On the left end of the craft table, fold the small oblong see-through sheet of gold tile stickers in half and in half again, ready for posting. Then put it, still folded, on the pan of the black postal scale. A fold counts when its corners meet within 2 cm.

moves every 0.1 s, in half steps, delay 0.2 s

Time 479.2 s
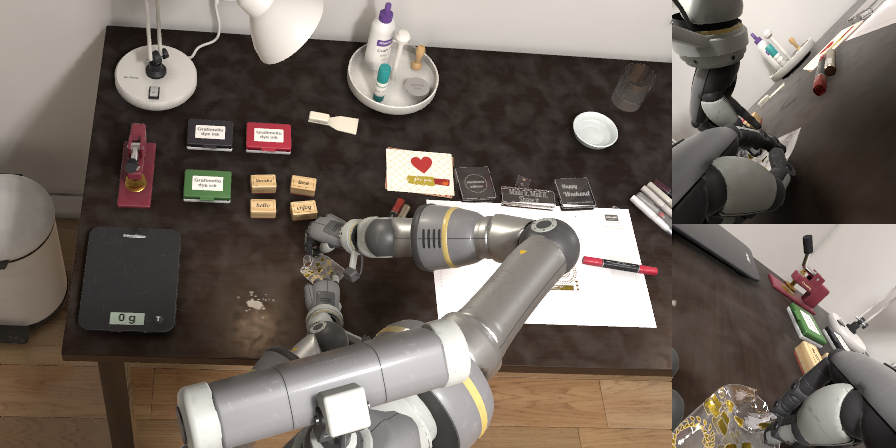C555 R538896499486598510419483556000t512535606i518544606m503543608r489538602l476540592e623814455 L545903476499593536498536407000t527435580i524408602m505467554r492468550l482468546e492865378

R496510506499500496500t501511497i499493498m500494496l500501500
R494508506496498495500t501502498i499499499m501500497r500506500l500504500
R496508506496496495500t501503499i499497499m501498497r500502500l500502500 Li501507502
R496510506499494496500t501501498i499502500m501501498r500505500l500505500
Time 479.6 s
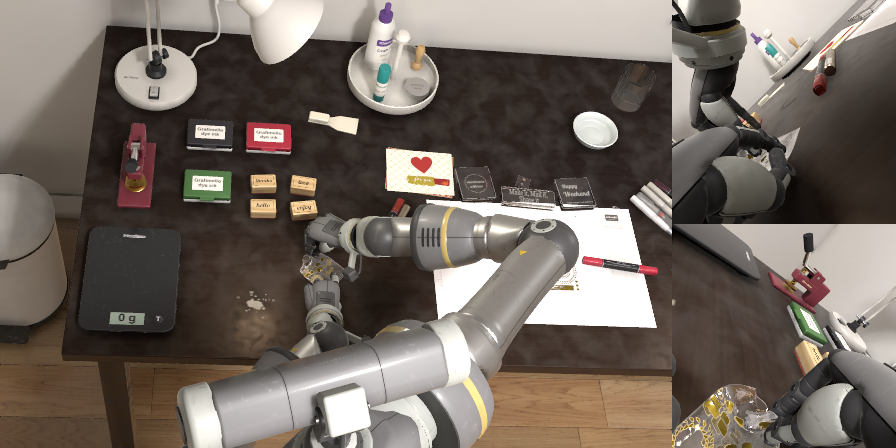C555 R537896499488599508418485555000t511534606i518543606m502543607r489540602l477541592e623815455 L545903476499593535498535407000t527435580i524408602m505467554r492468550l482468546e492865378

R494510506499492496500t502504498i499500500m501499499r500501500l500502500
R493508505497492497500t502502497i500504499m501503498r500504500l500505500
R493508505497492497500t502506497i500503499m500501499r500501500l500501500 L500504500
R493506505496492495500t502503497i500507498m500504500r500504500l500504500 L500498500
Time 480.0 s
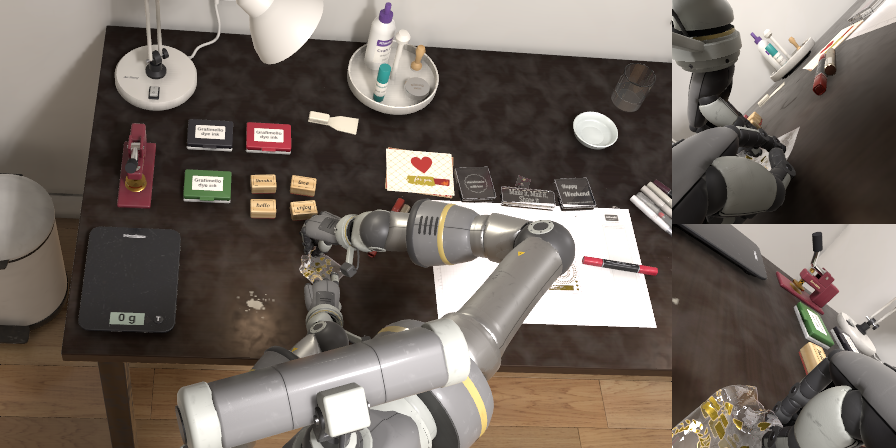C555 R536897500490599506415488551001t512530605i517543606m504544605r489544602l477545592e622817456 L545903476499594535498535407000t527435580i524407602m505467554r492468550l482468546e492865378

R493506505498490494500i500507499r500504500l500504500 L502492499
R494504502499492498500t501498498i500510498m500506500r500507500l500506500 L504490494
R497502499500496500500t500492499i500508500m500508500r500508500l500507500 L509490488i500502501
R498500501500498500500t500487500i500507501m500510500r500508500l500509500 L511490483i500497499
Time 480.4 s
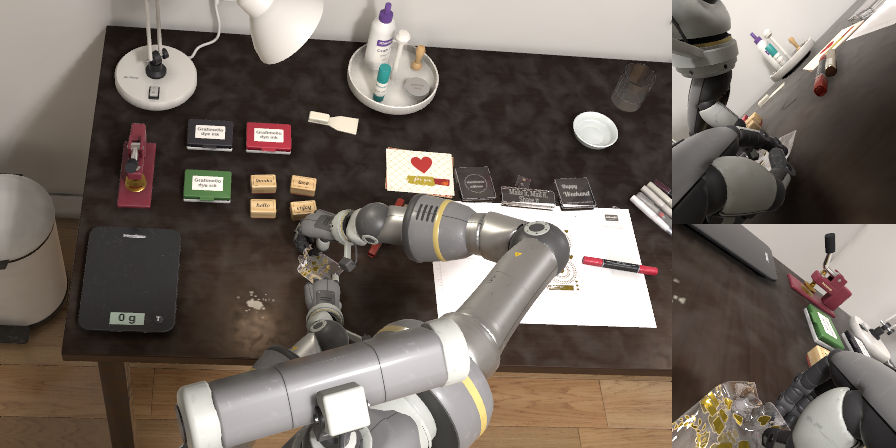C555 R535897501493600504412492546004t514532603i517550604m504548605r489548602l477549592e620819457 L545901475499594535498535406000t527435580i525413603m505467554r492468550l482468546e492865378

Rt500486501i500505502m500509501r500508500l500509500 L512492479i499495498
R500502500t499488501 L510494473i499495498
Rt499492501 L504494469
L492494467
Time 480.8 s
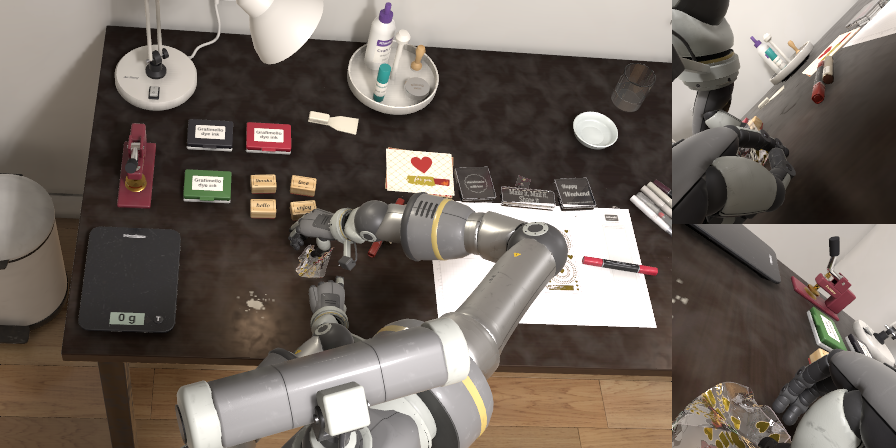C555 R535897501493600504411492545026t514520603i517559605m504558605r489558602l477560592e620820457 L547899471499594535497535406000t527435580i524410603m505467554r492468550l482468546e491867376

Rt500497501 L483496464
Rt500498501 L476496462e462510475
Rt500499501 L473496465
Rt500500501 L482498479
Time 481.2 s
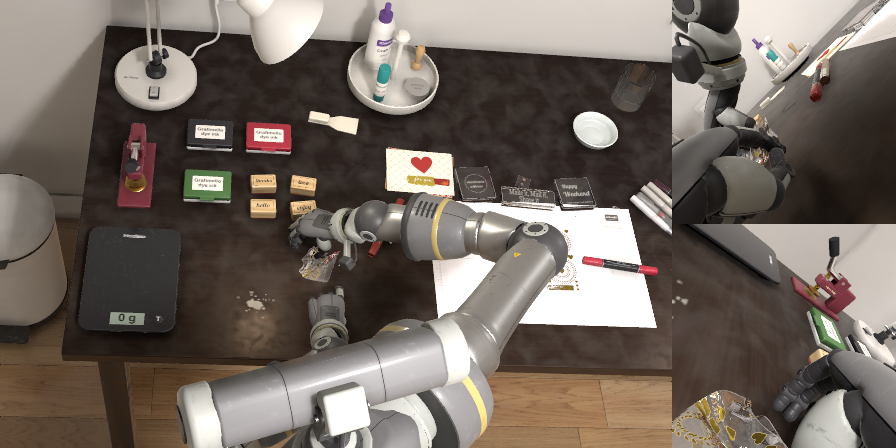C555 R535897501493600504411492545032t513515603i517560605m504560606r489560602l477561592e620820457 L544898462499594535498535406000t527435580i524408602m505467554r492468550l482468546e485870371

hold
Rt500501501
hold
Rt499502501 L498500501
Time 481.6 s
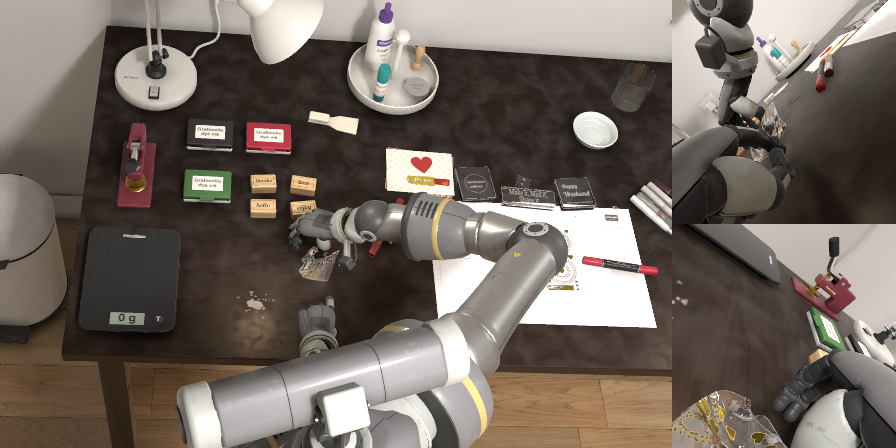C555 R535897501493600504411492545031t513516604i517560605m504560606r489560602l477561592e620819457 L542898459499594535498535406000t527435580i524408602m505467554r492468550l482468546e482871369

L485496505
Rt499503500 L472494510
L462492520
L458490530
Rt500502500 L465492538
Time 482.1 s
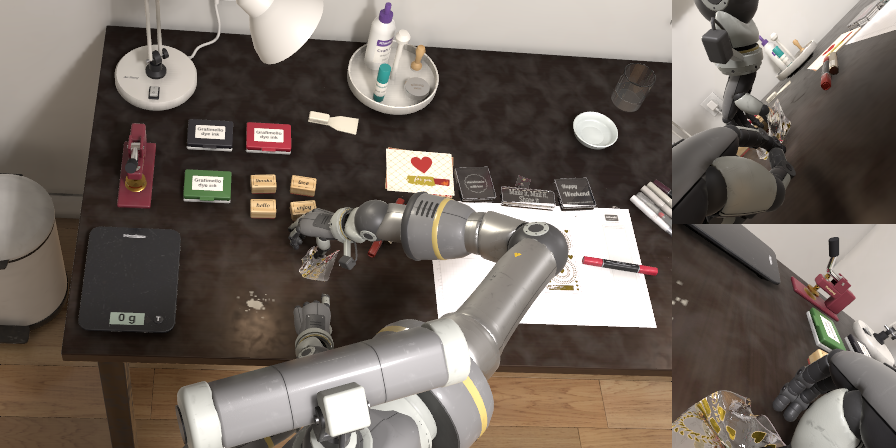C555 R535897501493600504411492545029t512518605i517560605m504560606r489560602l477561592e620819457 L538896461499594535497535406000t527435580i524408602m505467554r492468550l482468546e479869369

L474496545e494476525
L488502544e502476529
L499508539e506476530
Rt501501500 L504514528e507480525
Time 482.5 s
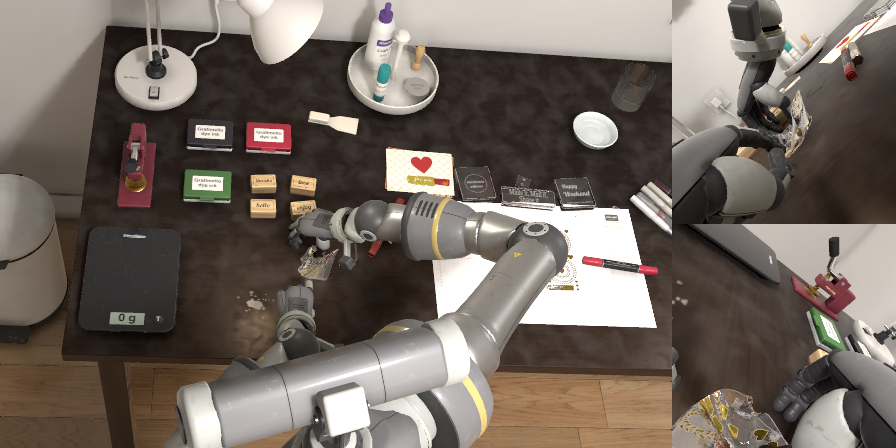C555 R535897501493600504411492545028t512519605i517560605m504560606r489560602l477561592e620819457 L531895471499594534497534406000t527435580i524408602m505467554r492468550l482468546e478865374

Rt501500500 L504518518e505488515
L501520508
L499522503
L500520500
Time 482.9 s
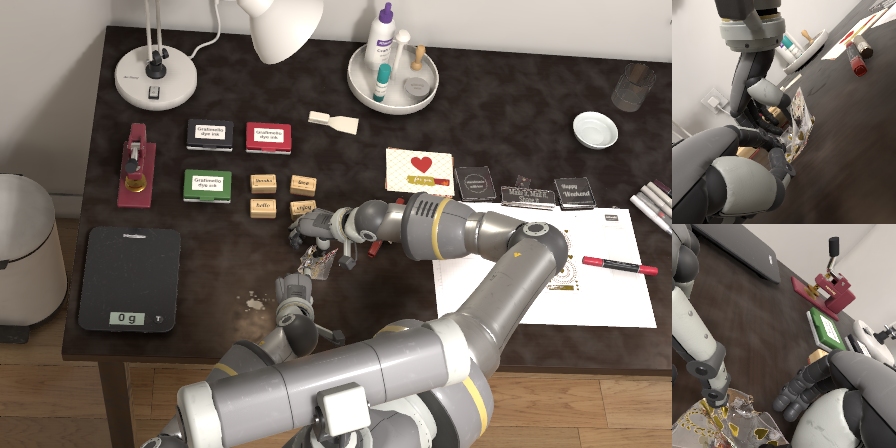C555 R535897501493600504411492545027t512520605i517560605m504560606r489560602l477561592e620819457 L531898475499594535497535406000t527435580i524408602m505467554r492468550l482468546e479862378

L502516499
L500514500
L498512501
Rt501499500
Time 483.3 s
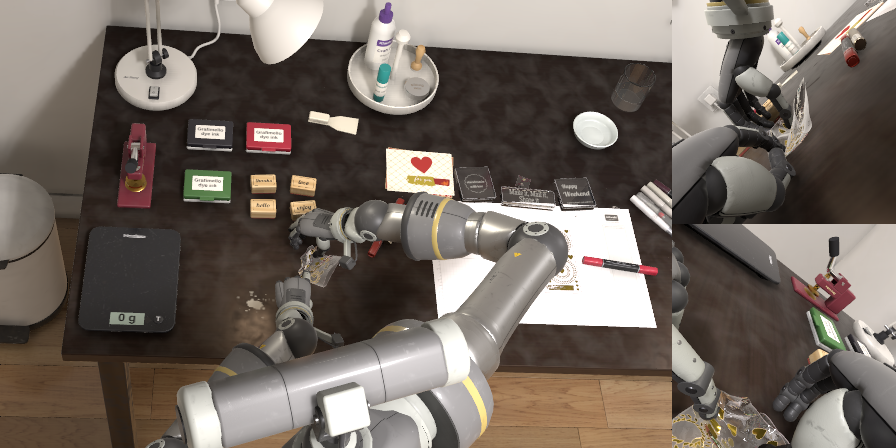C555 R535897501493600504411492545027t512520605i517560605m504560606r489560602l477561592e620819457 L531902475499594535498535406000t527435580i524408602m505467554r492468550l482468546e480863377

Li501500501
Li501501501
Rt502499500
hold
R500500500501500502500
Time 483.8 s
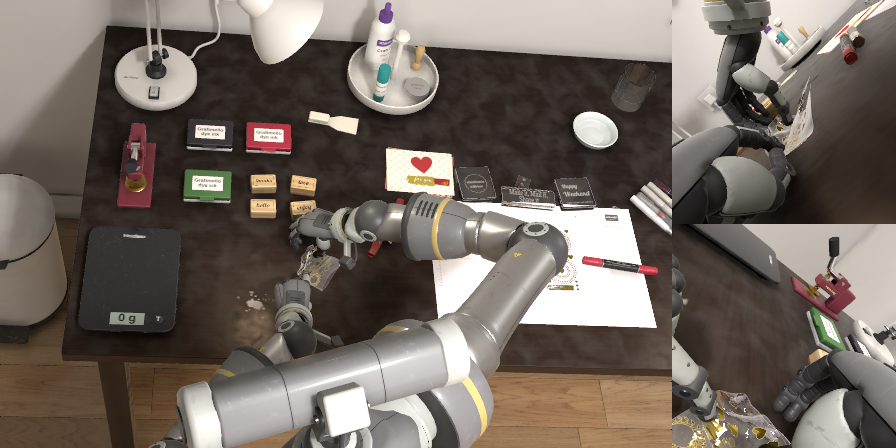C555 R535897501493600504411492545027t512520604i517560605m504560606r489560602l477561592e620819457 L531903475499594535498535406000t527435580i524407602m505467554r492468550l482468546e480864376

R500494500501500504500 Li501502501
R504484499502500506500t502499501
R510478499503502508500t501500500m500499499r500499500l500499500 L500504500i500503501
R518472496506504511500t499503500i500499500r500497500l500497500 Li500504501
R521468493507504513500t499501500i501500500m500499500r500499500l500499500 Li500504501
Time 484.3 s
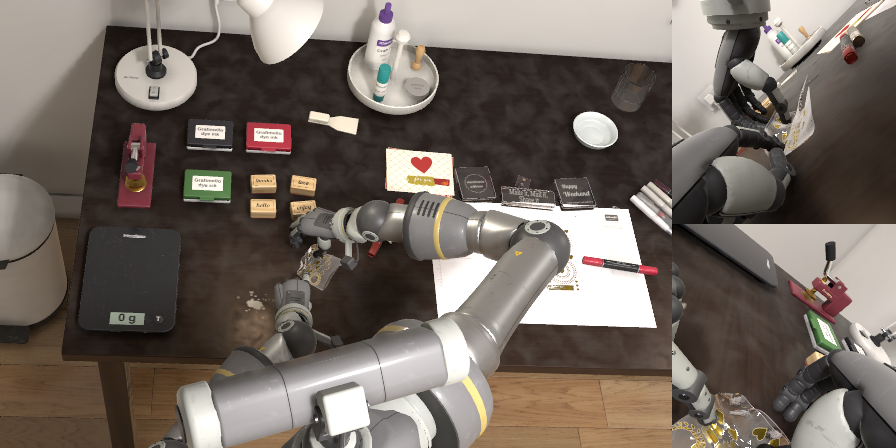C555 R535894501490599506411488545028t514519605i517560605m504560606r489560602l477561592e622815456 L531903475499594535498535406000t527435580i525406601m505467554r492468550l482468546e480864376

R516474490506502511500t499503499i500499500r500498500l500498500 Li500505501
R506490494t499500500r500501500l500501500
Li499505502
Re504506499
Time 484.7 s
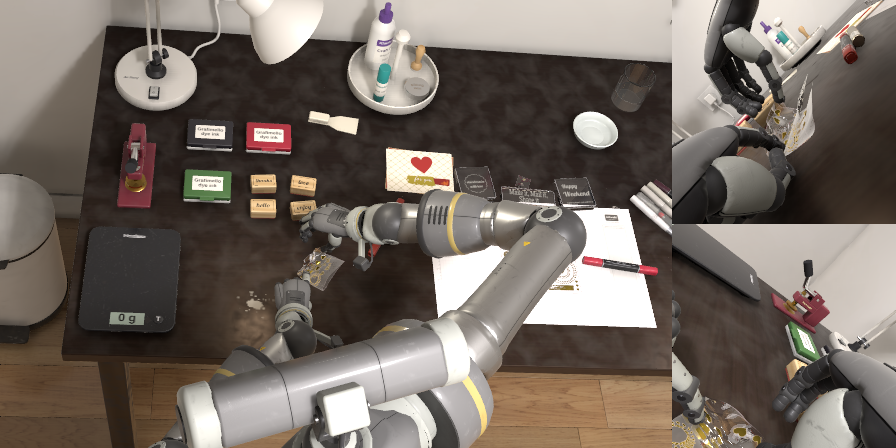C555 R539888499482598510414479546025t513521604i518559605m504559605r489557602l477559592e624805455 L531903475499594535498535406000t527435580i525407601m505467554r492468550l482468546e480864376

Rr500501500
Li499505502
hold
Re500502500
